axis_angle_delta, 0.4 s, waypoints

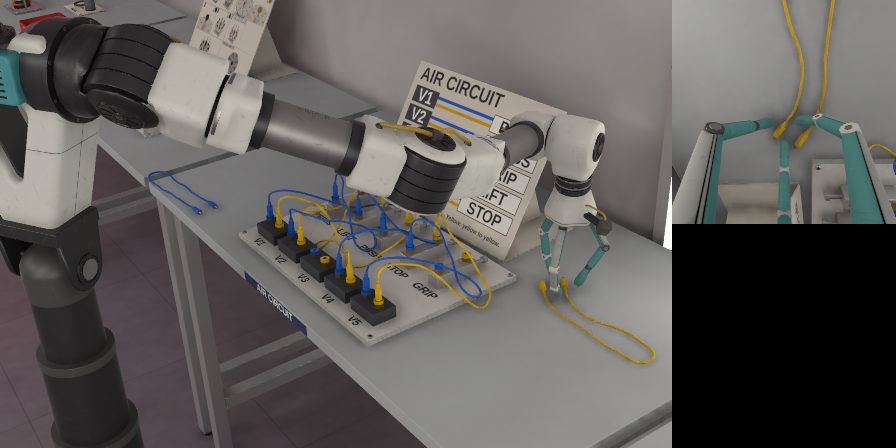R 551 -644 13, 13 5 -99, -40 92 0, 37, tips 0 -24 199, 24 13 200, -21 13 200. Base. Camera -827 -933 902, 77 42 -48, 44 -90 -7

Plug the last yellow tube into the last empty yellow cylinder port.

position: 0.0 0.0 6.9; rotation: 0.05 -0.88 -0.47 0.1; gripper: 3.6; thumb: 0.0 0.0 0.0; index: -0.3 0.0 -0.1; middle: 0.0 0.0 0.0
base: 0.0 0.0 0.0
